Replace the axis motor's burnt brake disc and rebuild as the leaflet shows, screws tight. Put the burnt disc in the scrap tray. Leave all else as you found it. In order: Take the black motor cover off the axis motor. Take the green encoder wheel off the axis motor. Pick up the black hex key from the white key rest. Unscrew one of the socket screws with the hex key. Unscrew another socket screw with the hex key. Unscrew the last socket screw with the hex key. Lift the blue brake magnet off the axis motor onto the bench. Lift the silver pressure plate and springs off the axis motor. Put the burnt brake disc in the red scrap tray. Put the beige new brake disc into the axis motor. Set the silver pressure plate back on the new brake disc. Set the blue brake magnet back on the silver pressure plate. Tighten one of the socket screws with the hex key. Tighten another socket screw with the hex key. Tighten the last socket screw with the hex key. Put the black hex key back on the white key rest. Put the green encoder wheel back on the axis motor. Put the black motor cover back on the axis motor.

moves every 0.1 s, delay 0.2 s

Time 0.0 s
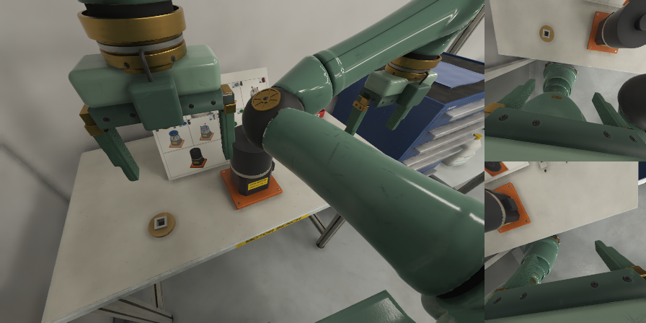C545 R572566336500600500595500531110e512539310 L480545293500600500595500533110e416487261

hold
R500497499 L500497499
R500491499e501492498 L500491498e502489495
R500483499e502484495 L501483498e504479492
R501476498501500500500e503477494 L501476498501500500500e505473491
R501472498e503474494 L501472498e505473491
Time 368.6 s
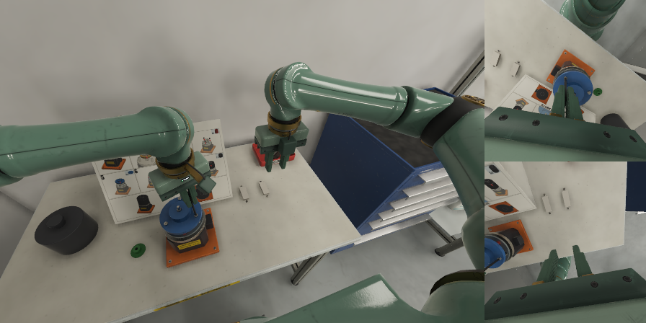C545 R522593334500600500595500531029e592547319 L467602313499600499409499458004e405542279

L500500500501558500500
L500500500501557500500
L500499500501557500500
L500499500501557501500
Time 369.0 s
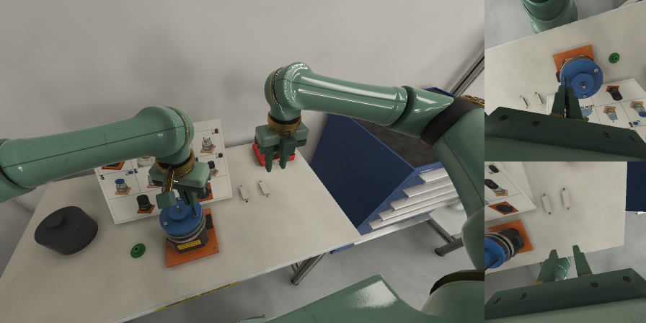C545 R522593334500600500595500531029e592547319 L468602313500600499407500538004e405549279

L500500500501557501500
L500499500500544500500
L500497499500523500500
L500495499500506500500e501502500
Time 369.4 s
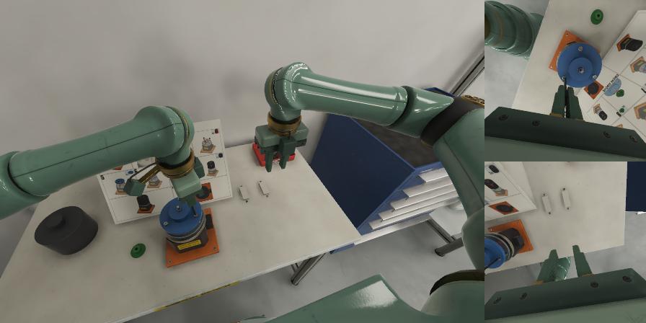C545 R522593334500600500595500531029e592547319 L467601313499600500459499591004e405555278

L501495499500484500500
L501497499500461500500
L500499500500448500500
L500499499500444499500
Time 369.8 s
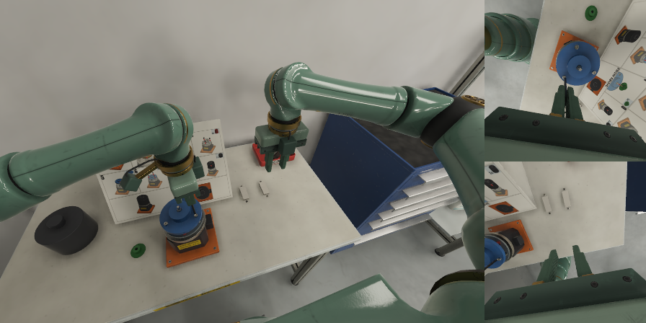C545 R522593334500600500595500531029e592547319 L468600313499600501442499581004e405552278

L500499499500444499500
L500499499500443499500
L500500499500443499500
L500500499500443499500
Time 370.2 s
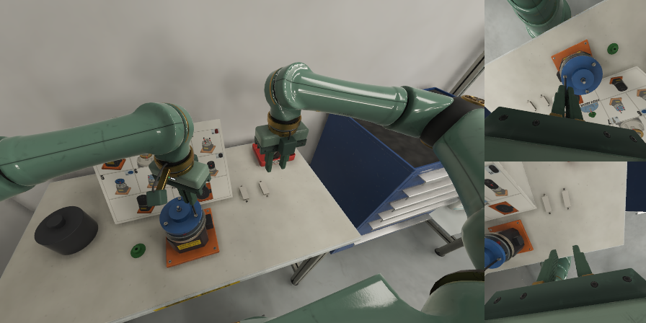C545 R522593334500600500595500531029e592547319 L468600313499600501403499524004e405546279

L500500499500443499500
L500499500499443500500
L501499499499443500500
L501499499500443500500
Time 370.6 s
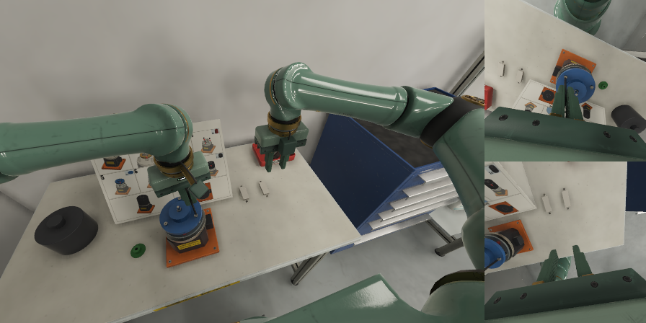C545 R522593334500600500595500531029e592547319 L468600313500600501416500446004e404539279

L500500499500444499500
L500499500500444499500
L500499500500443500500
L500499499500443500500
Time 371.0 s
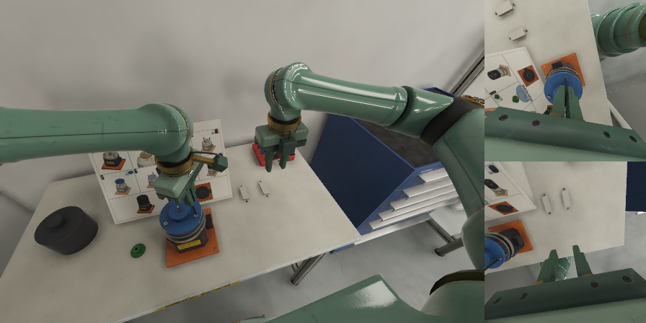C545 R522593334500600500595500531029e592547319 L468600313500600500482500402004e406531279

L501500499500443500500
L500500499500443499500
L500499500500444499500
L500499499500444499500
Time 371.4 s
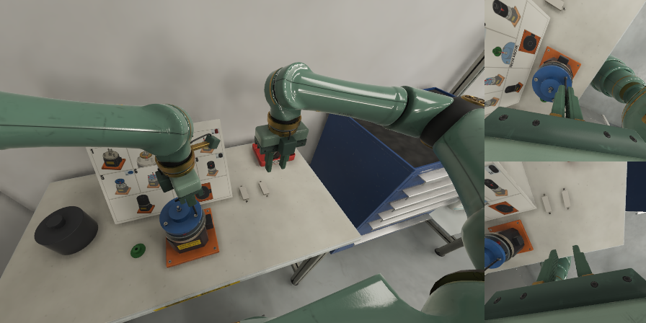C545 R522593334500600500595500531029e592547319 L468600313499600500560501420004e408523279

L500500499500443500500
L500500499500443500500
L500499499500444500500
L500499500500444500500
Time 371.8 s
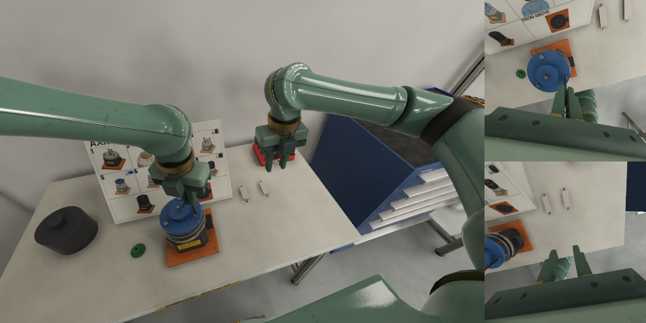C545 R522593334500600500595500531029e592547319 L468600313499600500600501500004e414513279

L500500499500443500500
L500500499500444500500e510488498
L500499499500460500500
L500499500500482500500e499501500
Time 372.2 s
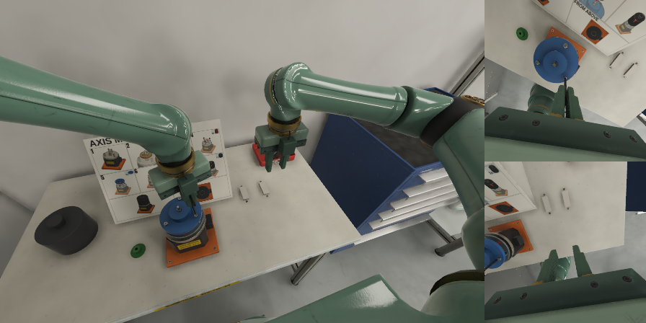C545 R522593334500600500595500531029e592547319 L468600313499600500569501573004e419505278

hold
hold
L500500499501500500500
L501500498
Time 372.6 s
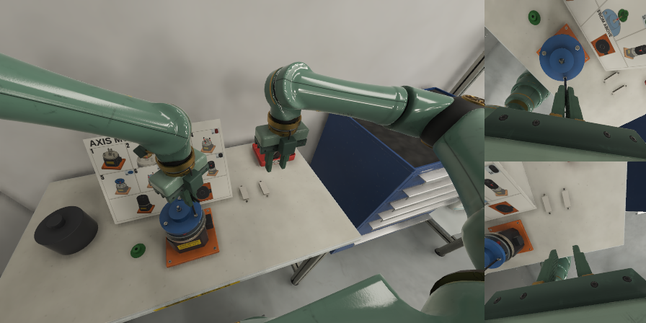C545 R522593334500600500595500531029e592547319 L468600313499600500556501583004e419506278

hold
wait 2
L501500499
L501501499
L501503499
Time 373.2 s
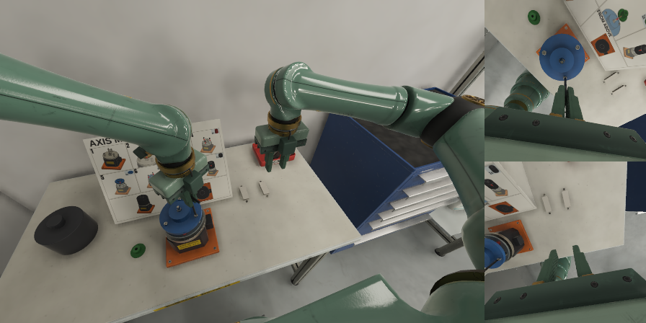C545 R522593334500600500595500531029e592547319 L468600312499600501556500583004e419505278

L500503499
L500503500
L500502499500500499500
L500502499500512499500
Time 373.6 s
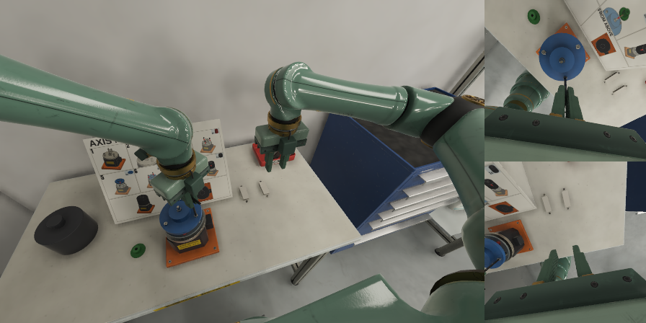C545 R522593334500600500595500531029e592547319 L468601312499600501556500583004e420506278

L500502499499534500500
L500502500499550500500
L499502500499556499500
L499502500500557499500
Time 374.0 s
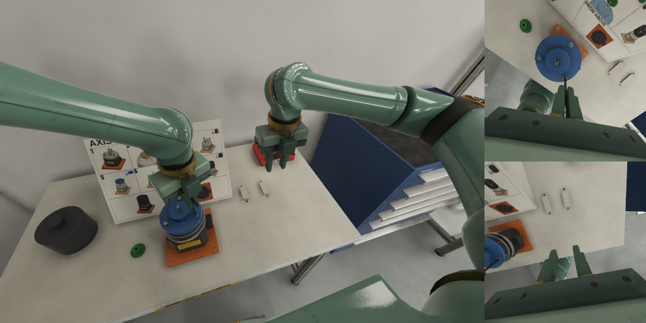C545 R522593334500600500595500531029e592547319 L468601312499600500584501554004e416510279

L499501501500558500500
L500501501500558500500
L500500501501557500500
L500500501501557500500
